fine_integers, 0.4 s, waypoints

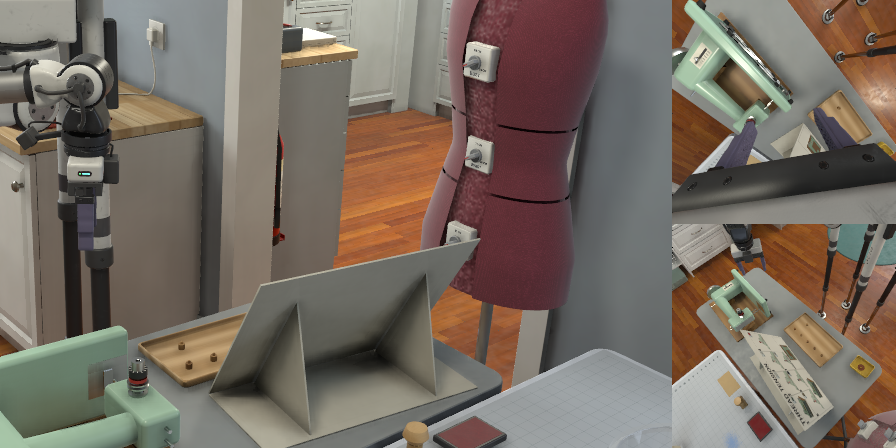R 641 31 313, 0 -1 -100, -97 25 0, 80. Base. Camera 2052 -250 901, -84 41 -37, 41 91 7
64075,3101,31309,19142,-24794,72,7971,0,0,0

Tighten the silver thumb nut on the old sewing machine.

done
